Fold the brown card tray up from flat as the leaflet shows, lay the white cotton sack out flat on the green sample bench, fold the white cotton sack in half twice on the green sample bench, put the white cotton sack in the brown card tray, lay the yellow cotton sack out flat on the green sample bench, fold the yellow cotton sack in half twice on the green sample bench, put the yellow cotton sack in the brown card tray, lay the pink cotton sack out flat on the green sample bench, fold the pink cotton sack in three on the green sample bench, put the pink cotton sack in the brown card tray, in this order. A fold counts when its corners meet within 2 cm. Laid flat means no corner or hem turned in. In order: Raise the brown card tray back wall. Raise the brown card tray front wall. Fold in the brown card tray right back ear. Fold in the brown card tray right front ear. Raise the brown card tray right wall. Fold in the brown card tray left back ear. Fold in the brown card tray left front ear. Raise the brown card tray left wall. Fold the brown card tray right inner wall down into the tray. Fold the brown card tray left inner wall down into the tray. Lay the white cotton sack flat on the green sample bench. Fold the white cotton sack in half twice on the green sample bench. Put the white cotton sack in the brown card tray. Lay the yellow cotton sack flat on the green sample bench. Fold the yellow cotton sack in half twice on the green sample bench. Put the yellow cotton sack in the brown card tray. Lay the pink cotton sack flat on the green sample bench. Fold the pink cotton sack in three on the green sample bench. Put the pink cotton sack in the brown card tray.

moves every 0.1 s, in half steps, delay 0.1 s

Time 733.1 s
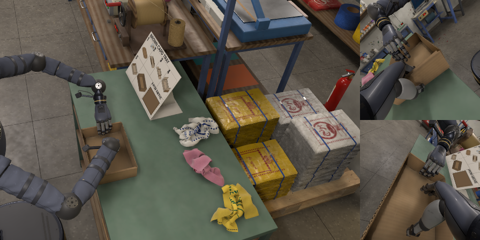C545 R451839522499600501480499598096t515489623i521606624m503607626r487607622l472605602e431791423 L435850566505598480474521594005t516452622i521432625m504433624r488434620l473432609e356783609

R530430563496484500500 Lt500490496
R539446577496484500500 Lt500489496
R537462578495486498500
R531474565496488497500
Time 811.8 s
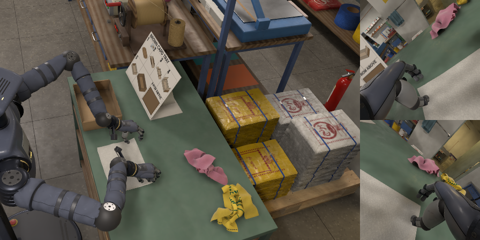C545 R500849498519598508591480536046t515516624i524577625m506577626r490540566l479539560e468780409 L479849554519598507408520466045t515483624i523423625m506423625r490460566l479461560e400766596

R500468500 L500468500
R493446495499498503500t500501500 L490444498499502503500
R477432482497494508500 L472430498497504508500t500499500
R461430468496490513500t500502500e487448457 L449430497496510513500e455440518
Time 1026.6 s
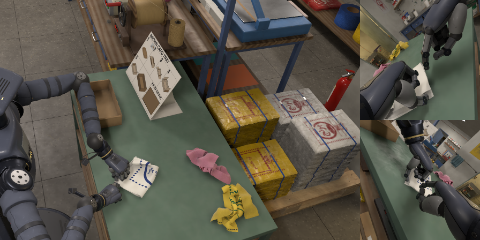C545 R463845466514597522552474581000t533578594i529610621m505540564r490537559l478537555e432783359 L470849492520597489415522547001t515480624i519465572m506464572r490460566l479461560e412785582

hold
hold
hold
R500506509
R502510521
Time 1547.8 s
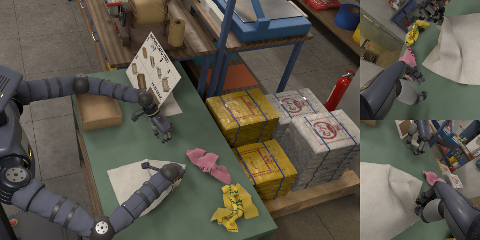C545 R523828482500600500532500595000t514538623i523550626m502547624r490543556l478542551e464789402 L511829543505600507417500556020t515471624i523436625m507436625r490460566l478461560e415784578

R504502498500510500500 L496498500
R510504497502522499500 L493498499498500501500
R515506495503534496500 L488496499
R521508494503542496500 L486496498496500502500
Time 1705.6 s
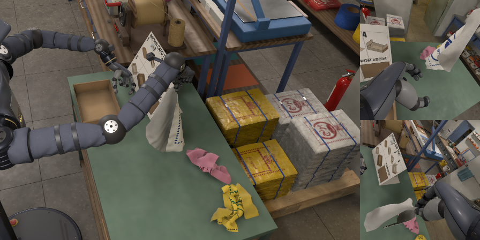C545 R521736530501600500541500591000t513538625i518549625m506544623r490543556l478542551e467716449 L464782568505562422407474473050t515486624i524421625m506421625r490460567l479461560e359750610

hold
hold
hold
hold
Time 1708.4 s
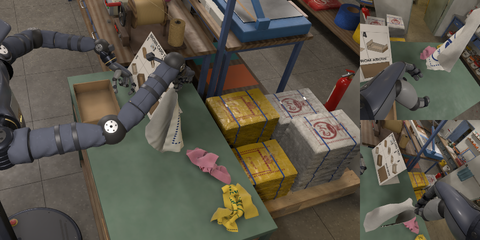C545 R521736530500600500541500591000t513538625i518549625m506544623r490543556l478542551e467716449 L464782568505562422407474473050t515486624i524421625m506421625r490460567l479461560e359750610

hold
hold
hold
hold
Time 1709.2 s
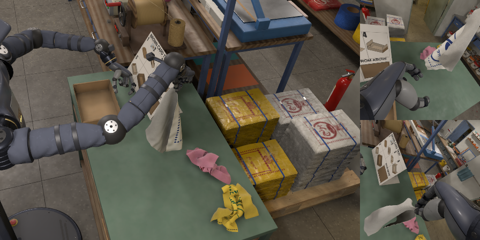C545 R521736530500600500541500591000t513538625i518549625m506544623r490543556l478542551e467716449 L464782568505562422407474473050t515486624i524421625m506421625r490460567l479461560e359750610

hold
hold
hold
hold
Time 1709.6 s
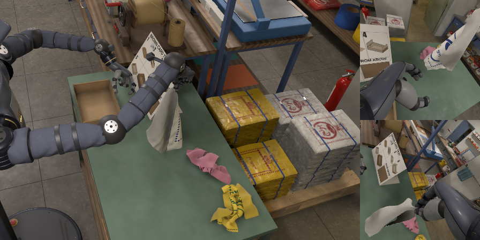C545 R521736530500600500541500591000t513538625i518549625m506544623r490543556l478542551e467716449 L464782568505562422407474473050t515486624i524421625m506421625r490460567l479461560e359750610

hold
hold
hold
hold
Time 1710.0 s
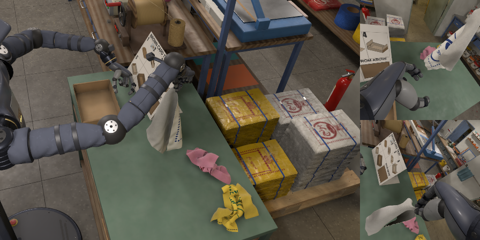C545 R521736530500600500541500591000t513538625i518549625m506544623r490543556l478542551e467716449 L464782568505562422407474473050t515486624i524421625m506421625r490460567l479461560e359750610

hold
hold
hold
hold
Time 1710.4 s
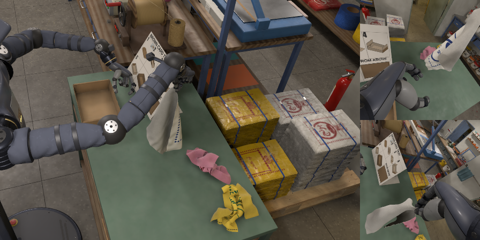C545 R521736530500600500541500591000t513538625i518549625m506544623r490543556l478542551e467716449 L464782568505562422407474473050t515486624i524421625m506421625r490460567l479461560e359750610

hold
hold
hold
hold
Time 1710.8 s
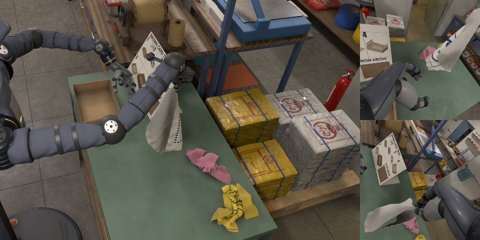C545 R521736530500600500541500591000t513538625i518549625m506544623r490543556l478542551e467716449 L464782568505562422407474473050t515486624i524421625m506421625r490460567l479461560e359750610

hold
hold
hold
hold
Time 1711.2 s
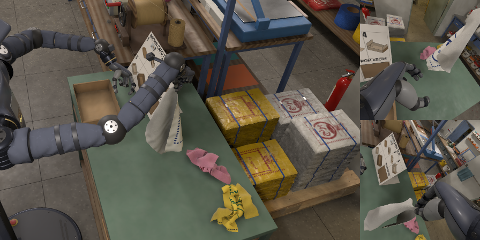C545 R521736530500600500541500591000t513538625i518549625m506544623r490543556l478542551e467716449 L464782568505562422407474473050t515486624i524421625m506421625r490460567l479461560e359750610

hold
hold
hold
hold
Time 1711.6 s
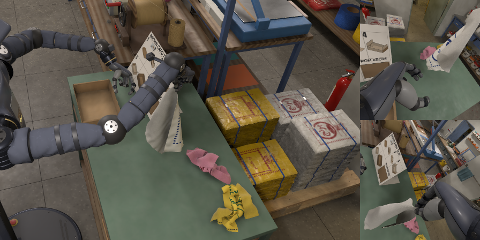C545 R521736530500600500541500591000t513538625i518549625m506544623r490543556l478542551e467716449 L464782568505562422407474473050t515486624i524421625m506421625r490460567l479461560e359750610

hold
hold
hold
hold
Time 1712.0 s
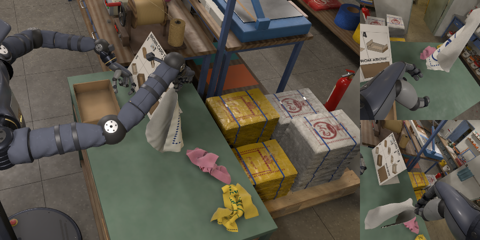C545 R521736530500600500541500591000t513538625i518549625m506544623r490543556l478542551e467716449 L464782568505562422407474473050t515486624i524421625m506421625r490460567l479461560e359750610

hold
hold
hold
hold
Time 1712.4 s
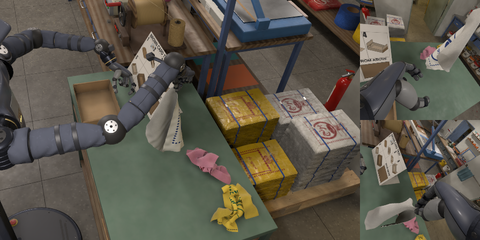C545 R521736530500600500541500591000t513538625i518549625m506544623r490543556l478542551e467716449 L464782568505562422407474473050t515486624i524421625m506421625r490460567l479461560e359750610

hold
hold
hold
hold
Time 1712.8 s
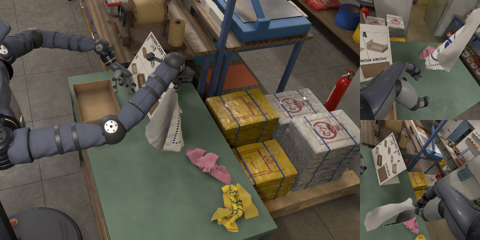C545 R521736530500600500541500591000t513538625i518549625m506544623r490543556l478542551e467716449 L464782568505562422407474473050t515486624i524421625m506421625r490460567l479461560e359750610

hold
hold
hold
R498500496500494500500 L512500496500508496500
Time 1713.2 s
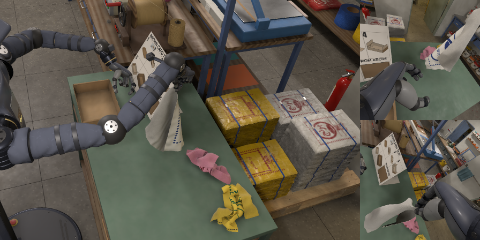C545 R521736530500600500541500591000t513538625i518549625m506544623r490543556l478542551e467716449 L464782568505562422407474473050t515486624i524421625m506421625r490460567l479461560e359750610

R497500495500490500500 L526502494501516493500
R497500490500484500500 L542504490502524490500
R496502488500478500500 L554504488505530488500
R498502487500478500500 L558504486504534487500
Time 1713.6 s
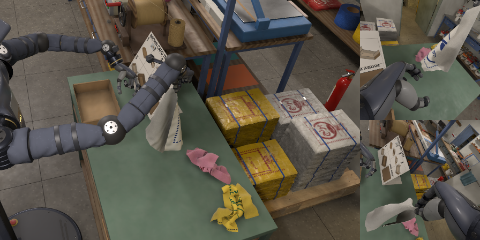C545 R520736529501600500532500595000t513538625i518549625m506544623r490543556l478542551e468716449 L470782566498563422403480486050t515486624i524421625m506421625r490460567l479461560e366753607

R495500487501478502500 L558502486503534485500
R494498488499476503500 L555504485506534486500
R494498488498476501500 L555504485506534486500
R492498488500476500500 L555502485503534485500
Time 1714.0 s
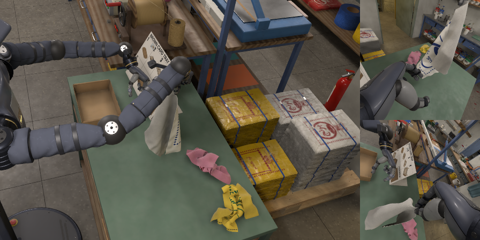C545 R520736526500600500515500599000t513538625i518549625m506544623r490543556l478542551e467716449 L483783563485566427401490512050t515486624i524421625m506421625r490460567l479461560e384755599

R494500488500478500500 L554504486504532487500
R497500490500482500500 L546502488505526488500
R496498493500488500500 L531502491504518491500
R496498497500494500500 L514500497502510495500
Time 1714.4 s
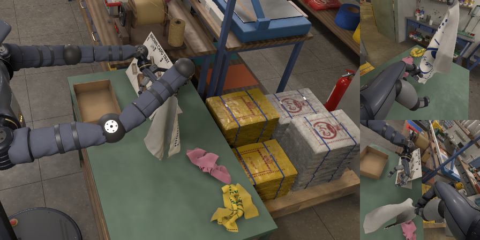C545 R519736524500600500501500600000t513538625i518549625m506544623r490543556l478542551e467715451 L493784561475570433406499533050t515486624i524421625m506421625r490460567l479461560e404750585

R496498500 L503500501
hold
hold
hold
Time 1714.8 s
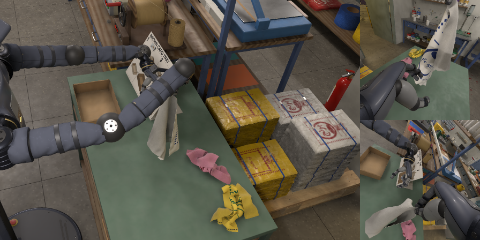C545 R518736524500600500499500600000t513538625i518549625m506544623r490543556l478542551e467715451 L494784561475570433407500536050t515486624i524421625m506421625r490460567l479461560e409747581

hold
hold
hold
hold
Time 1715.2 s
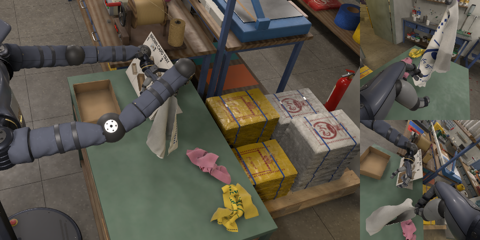C545 R518736524500600500499500600000t513538625i518549625m506544623r490543556l478542551e467715451 L494784560475570434407500536050t515486624i524421625m506421625r490460567l479461560e409748581

hold
hold
hold
hold
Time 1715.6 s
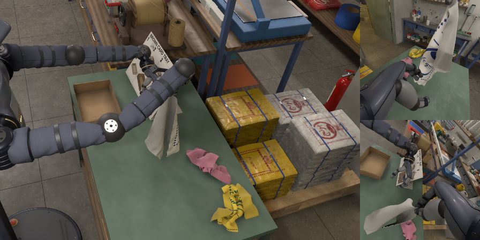C545 R518736524500600500499500600000t513538625i518549625m506544623r490543556l478542551e467715451 L494784561475570434407500536050t515486624i524421625m506421625r490460567l479461560e409748581

hold
hold
hold
hold
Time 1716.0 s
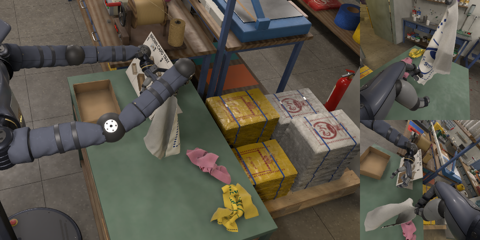C545 R518736524500600500499500600000t513538625i518549625m506544623r490543556l478542551e467715451 L494784561475570434407500536050t515486624i524421625m506421625r490460567l479461560e409748581

hold
hold
hold
hold
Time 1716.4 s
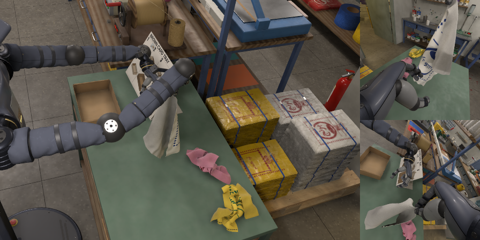C545 R518736524500600500499500600000t513538625i518549625m506544623r490543556l478542551e467715451 L494784561475570434407500536050t515486624i524421625m506421625r490460567l479461560e409748581

hold
hold
hold
hold
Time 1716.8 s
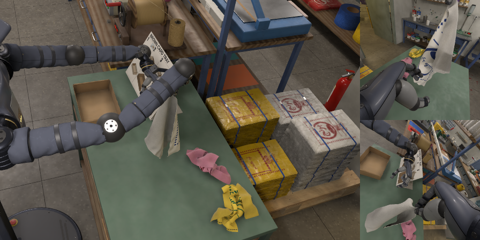C545 R518736524500600500499500600000t513538625i518549625m506544623r490543556l478542551e467715451 L494784561475570434407500536050t515486624i524421625m506421625r490460567l479461560e409748581

hold
hold
hold
hold
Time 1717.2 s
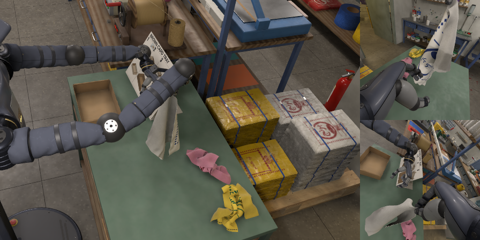C545 R518736524500600500499500600000t513538625i518549625m506544623r490543556l478542551e467715451 L494784561475570434407500536050t515486624i524421625m506421625r490460567l479461560e409748581

hold
hold
hold
hold
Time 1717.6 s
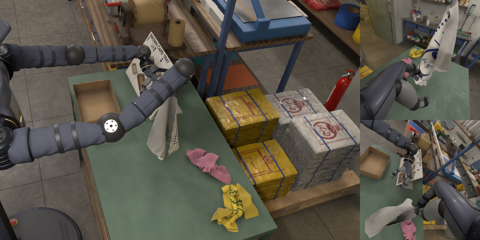C545 R518736524500600500499500600000t513538625i518549625m506544623r490543556l478542551e467715451 L494784561475570434407500536050t515486624i524421625m506421625r490460567l479461560e409748581

hold
hold
hold
hold
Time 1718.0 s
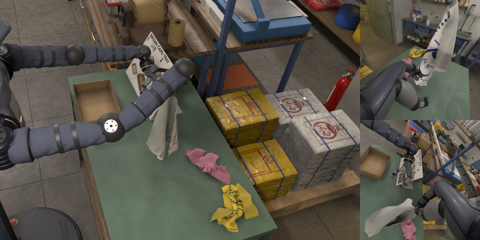C545 R518736524500600500499500600000t513538625i518549625m506544623r490543556l478542551e467715451 L494784561475570434407500536050t515486624i524421625m506421625r490460567l479461560e409748581

hold
hold
hold
hold
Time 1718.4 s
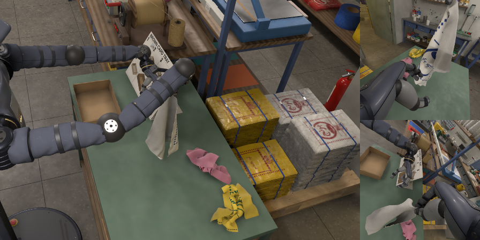C545 R518736524500600500499500600000t513538625i518549625m506544623r490543556l478542551e467715451 L494784561475570434407500536050t515486624i524421625m506421625r490460567l479461560e409748581

hold
hold
hold
hold
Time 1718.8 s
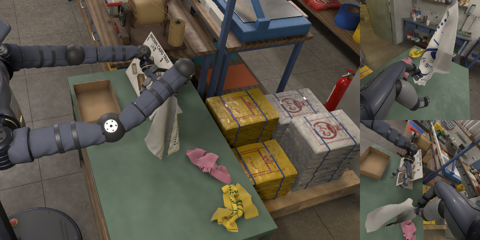C545 R518736524500600500499500600000t513538625i518549625m506544623r490543556l478542551e467715451 L494784561475570434407500536050t515486624i524421625m506421625r490460567l479461560e409748581

hold
hold
hold
hold
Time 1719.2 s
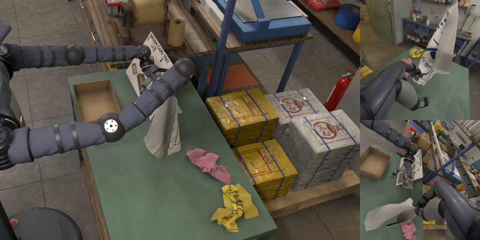C545 R518736524500600500499500600000t513538625i518549625m506544623r490543556l478542551e467715451 L494784561475570434407500536050t515486624i524421625m506421625r490460567l479461560e409748581

hold
hold
hold
hold
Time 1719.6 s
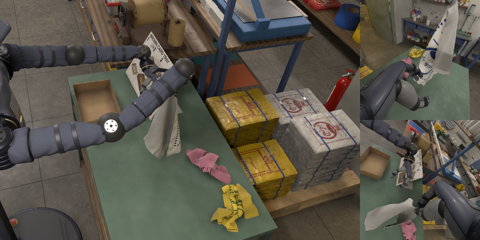C545 R518736524500600500499500600000t513538625i518549625m506544623r490543556l478542551e467715451 L494784561475570434407500536050t515486624i524421625m506421625r490460567l479461560e409748581

hold
hold
hold
hold
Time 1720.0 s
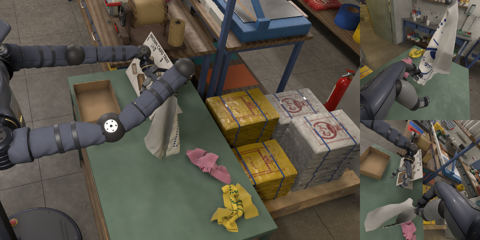C545 R518736524500600500499500600000t513538625i518549625m506544623r490543556l478542551e467715451 L494784561475570434407500536050t515486624i524421625m506421625r490460567l479461560e409748581

hold
hold
hold
hold
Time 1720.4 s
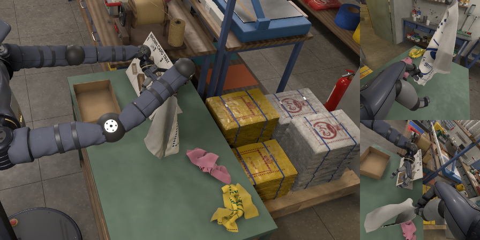C545 R518736524500600500499500600000t513538625i518549625m506544623r490543556l478542551e467715451 L494784561475570434407500536050t515486624i524421625m506421625r490460567l479461560e409748581

hold
hold
hold
hold
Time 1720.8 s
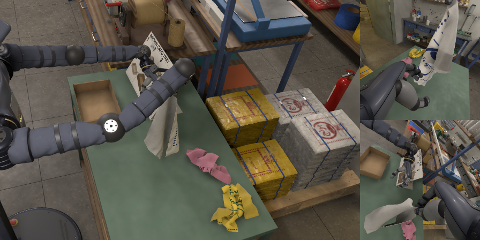C545 R518736524500600500499500600000t513538625i518549625m506544623r490543556l478542551e467715451 L494784561475570434407500536050t515486624i524421625m506421625r490460567l479461560e409748581

hold
hold
hold
hold
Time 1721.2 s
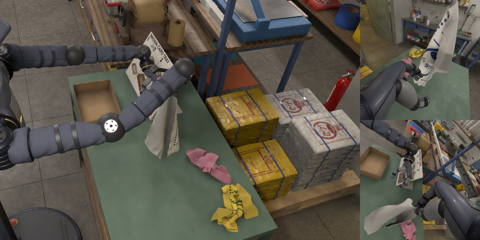C545 R518736524500600500499500600000t513538625i518549625m506544623r490543556l478542551e467715451 L494784561475570434407500536050t515486624i524421625m506421625r490460567l479461560e409748581

hold
hold
hold
hold
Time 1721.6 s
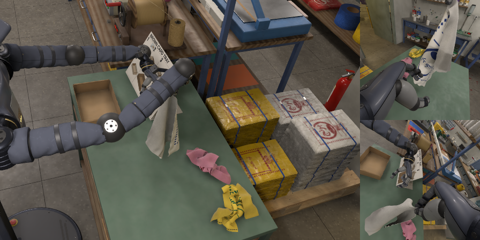C545 R518736524500600500499500600000t513538625i518549625m506544623r490543556l478542551e467715451 L494784561475570434407500536050t515486624i524421625m506421625r490460567l479461560e409748581

hold
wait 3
R497500499500498500500 L499500498
R494500496 L498500496
R490500494500496500500 L495500496500502500500
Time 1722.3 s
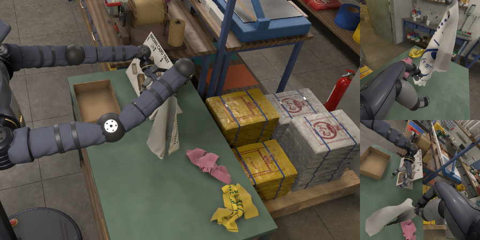C545 R518736524500600500498500600000t513538625i518549625m506544623r490543556l478542551e467715451 L494784560475570434407500536050t515486624i524421625m506421625r490460567l479461560e409748581

R486500494500492500500 L494500492
R481500494500490500500 L492498488500504500500
R478500491500488500500 L491500487500506500500
R472498489500486500500e505506475 L490500485500506500500
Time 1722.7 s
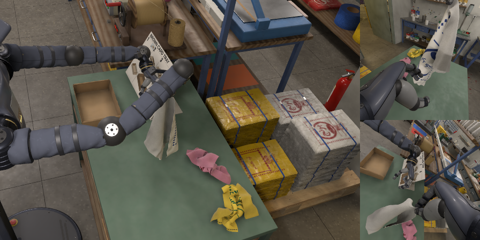C545 R515736523500600500493500600000t513538625i518549625m506544623r490543556l478542551e468717448 L493784559473570434407500538050t515486624i524421625m506421625r490460567l479461560e408749582

R469498489500486500500 L489500483500506500500
R470498486500486500500 L486498482500506500500
R469500489501486502500 L488498481500506500500e492502506
R469500489499486503500 L489500483500506500500e492498506
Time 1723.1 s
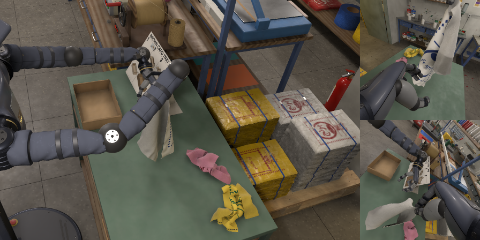C545 R509736520501600500483500599000t513538625i518549625m506544623r490543556l478542551e469719443 L490784555470570435409500542050t515486624i524421625m506421625r490460567l479461560e406751583

R469500489498484501500 L489500483500506500500e493504504
R469500489500484500500 L487500484500506500500e493508504
R469500489500486500500 L487500484500506500500
R469500489500486500500 L488498481500506500500
